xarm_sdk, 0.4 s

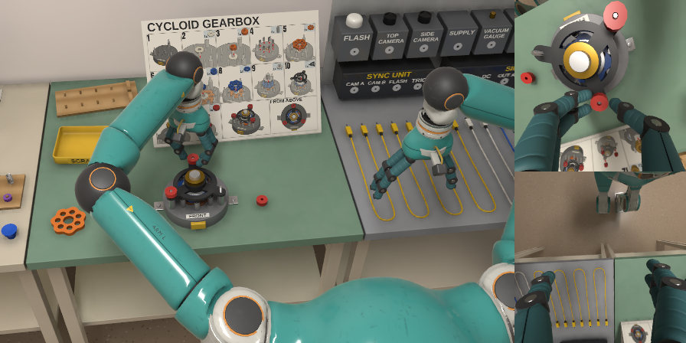R 346 -136 205, 0 0 -100, 0 100 0, 126, tips 0 -75 146, 12 74 147, -12 74 147. L 582 276 92, -1 -3 -100, 40 92 -3, 24, tips 0 22 146, 12 -20 147, -12 -20 146. Base. Camera -418 302 1081, 68 -12 -72, -13 -99 4
right.set_servo_cartesian([346.2, -136.1, 205.3, 180.0, 0.0, 180.0])
right.set_gripper_position(850)
right.move_thumb(0.0, -74.9, 145.6)
right.move_index(11.5, 73.6, 146.7)
right.move_middle(-11.5, 73.6, 146.7)
left.set_servo_cartesian([582.0, 275.9, 91.5, -178.2, 0.1, 156.7])
left.set_gripper_position(165)
left.move_thumb(0.0, 21.6, 145.8)
left.move_index(11.5, -19.9, 146.9)
left.move_middle(-11.5, -20.1, 146.5)
base.move(0.0, 0.0, 0.0)

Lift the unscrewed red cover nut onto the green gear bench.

right.set_servo_cartesian([346.1, -135.9, 205.4, 180.0, 0.0, 180.0])
left.set_servo_cartesian([583.5, 275.2, 91.9, -178.3, -0.6, 102.4])
left.set_gripper_position(175)
left.move_thumb(0.0, 21.2, 145.8)
left.move_index(11.5, -21.3, 146.9)
left.move_middle(-11.5, -20.7, 146.5)
